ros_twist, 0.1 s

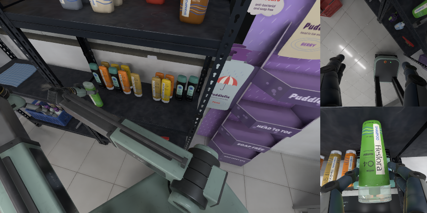R 783 29 167, 55 -53 -64, 70 72 0, 60, tips 0 -39 145, 12 38 146, -12 38 146. L 577 278 301, 0 0 -100, 0 -100 0, 126, tips 0 75 145, 12 -74 147, -12 -74 147. Camera 25 -36 822, 52 -30 -80, -50 -87 0

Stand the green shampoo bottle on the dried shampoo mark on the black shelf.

right_twist: {linear: {x: 0.003, y: 0.004, z: 0.007}, angular: {x: 0.00, y: 0.00, z: 0.00}}
right_gripper: {position: 0.045}
right_thumb: {thumb_x: 0.000, thumb_y: 0.000, thumb_z: 0.000}
right_index: {index_x: 0.000, index_y: 0.000, index_z: 0.000}
right_middle: {middle_x: 0.000, middle_y: 0.000, middle_z: 0.000}
left_twist: {linear: {x: 0.000, y: 0.000, z: 0.000}, angular: {x: 0.00, y: 0.00, z: 0.00}}
left_gripper: {position: 0.126}
left_thumb: {thumb_x: 0.000, thumb_y: 0.000, thumb_z: 0.000}
left_index: {index_x: 0.000, index_y: 0.000, index_z: 0.000}
left_middle: {middle_x: 0.000, middle_y: 0.000, middle_z: 0.000}
